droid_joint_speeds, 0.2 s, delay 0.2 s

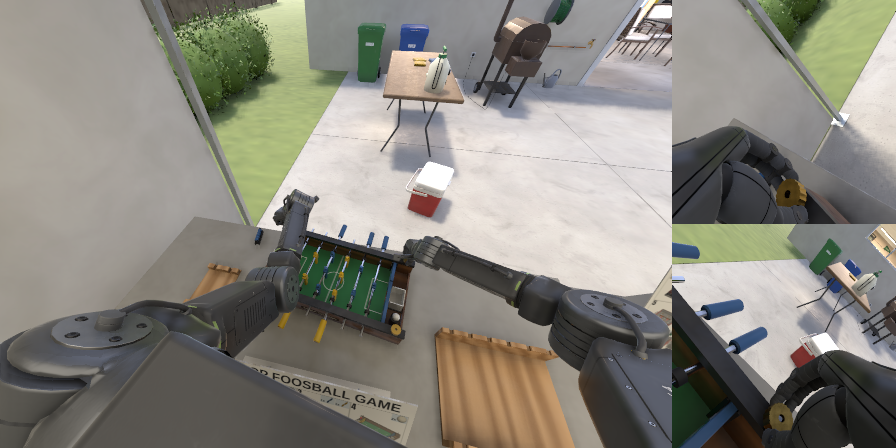R joints 67 18 -103 69 38 -42 67, 602 -45 100, -2 0 -100, 97 22 -2, 18, tips 12 25 104, 20 54 105, 6 56 106, -8 33 53, -18 33 47. L joints 36 1 21 56 -43 -72 64, 589 404 102, 0 0 -100, -24 -97 0, 18, tips 13 -23 104, 21 -54 106, 5 -54 105, -8 -34 50, -18 -33 45. Torso joints 860. Base. Camera 130 30 747, 62 24 -75, 36 -93 0

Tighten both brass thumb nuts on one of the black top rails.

[-0.13, -0.72, 0.36, -1.04, 0.14, -0.98, 1.04, 0.97, 0.000, 0.000, 0.000, 0.000, 0.000, 0.000, 0.000, 0.000, 0.000, 0.000, -0.001, -0.011, 0.004, 0.005, -0.010, -0.09, 0.02, -0.01, 0.15, 0.16, 0.08, -0.30, 0.95, 0.003, 0.005, 0.000, 0.000, 0.000, 0.000, 0.000, 0.000, 0.000, 0.000, 0.000, 0.000, 0.000, 0.000, 0.000, 0.000, 0.000, 0.000, 0.00]
